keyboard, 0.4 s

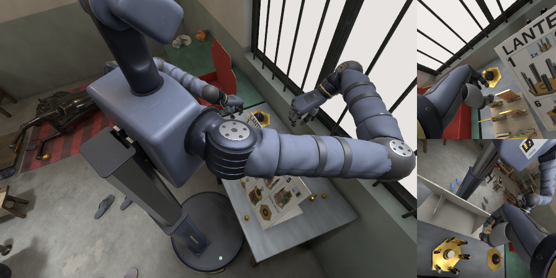R 262 610 499, -7 100 3, -98 -6 -18, 7, tips 15 31 125, 16 62 125, 6 43 74, -10 40 66, -21 39 60. L 43 739 694, 5 100 4, -89 6 -46, 10, tips 15 -29 124, 15 -64 125, 6 -43 75, -10 -40 66, -21 -39 60. Base. Camera 1733, -11 79 60, 99 14 0

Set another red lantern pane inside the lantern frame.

L> d7 f32 s11
